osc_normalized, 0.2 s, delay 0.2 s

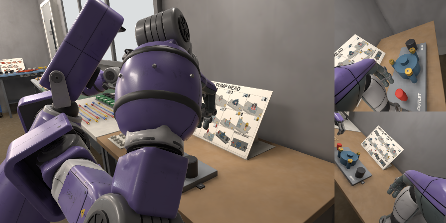R 332 -300 322, 0 0 -100, 91 42 0, 52, tips 15 13 124, 23 80 125, 6 81 125, -10 40 66. L 414 264 172, -1 -2 -100, -71 70 -1, 46, tips 15 -16 124, 24 -77 126, 7 -77 125, -10 -40 66. Base. Camera 56 -718 517, 43 85 -30, 88 -47 -7

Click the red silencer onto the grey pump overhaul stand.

[0.000, 0.000, 0.000, 0.000, 0.000, 0.000, -0.10, 0.000, 0.000, 0.000, 0.000, 0.000, 0.000, 0.000, 0.000, 0.000, 0.000, 0.000, 0.000, -0.012, 0.009, 0.020, 0.000, 0.000, 0.000, 0.03, 0.000, 0.000, 0.000, 0.000, 0.000, 0.000, 0.000, 0.000, 0.000, 0.000, 0.000, 0.000, 0.000, 0.000, 0.000]
